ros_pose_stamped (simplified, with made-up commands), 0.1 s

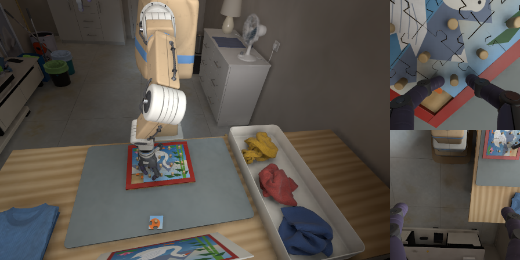R 279 54 616, 0 0 -100, 0 100 0, 126, tips 0 -74 146, 0 74 147. L 86 445 43, -2 2 -100, -71 70 3, 29, tips 0 23 146, 0 -22 146. Base. Camera 59 970 805, -21 -71 -68, -98 19 10
right_pose: {position: {x: 0.2790, y: 0.0538, z: 0.6157}, orientation: {x: 0.000, y: -1.000, z: 0.001, w: 0.001}}
right_gripper: {position: 0.1261}
right_thumb: {thumb_x: 0.0000, thumb_y: -0.0744, thumb_z: 0.1461}
right_index: {index_x: 0.0000, index_y: 0.0736, index_z: 0.1467}
left_pose: {position: {x: 0.0864, y: 0.4447, z: 0.0431}, orientation: {x: 0.385, y: -0.923, z: -0.013, w: 0.005}}
left_gripper: {position: 0.0286}
left_thumb: {thumb_x: 0.0000, thumb_y: 0.0230, thumb_z: 0.1462}
left_index: {index_x: 0.0000, index_y: -0.0222, index_z: 0.1462}
base: {forward: 0.0000, left: 0.0000, turn_left: 0.000}

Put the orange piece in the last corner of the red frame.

right_pose: {position: {x: 0.2789, y: 0.0538, z: 0.6158}, orientation: {x: 0.000, y: -1.000, z: 0.001, w: 0.000}}
left_pose: {position: {x: 0.0864, y: 0.4451, z: 0.0446}, orientation: {x: 0.385, y: -0.923, z: -0.013, w: 0.005}}
left_gripper: {position: 0.0285}
left_thumb: {thumb_x: 0.0000, thumb_y: 0.0231, thumb_z: 0.1463}
left_index: {index_x: 0.0000, index_y: -0.0220, index_z: 0.1461}
